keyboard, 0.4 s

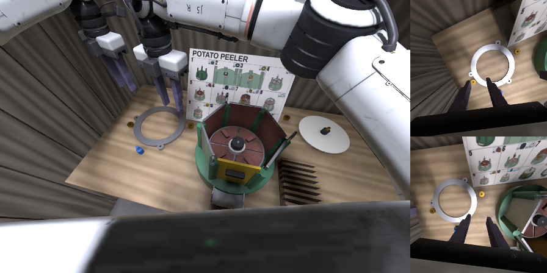R -108 318 346, 0 100 -1, 87 -1 -48, 46. L -294 318 450, 0 100 -1, 88 -1 -48, 45. Base. Head -3 56. Camera 522, 0 83 56, 100 0 0

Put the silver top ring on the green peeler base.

R> a18 f80 w11 e3 L> a12 f77 w22 e3
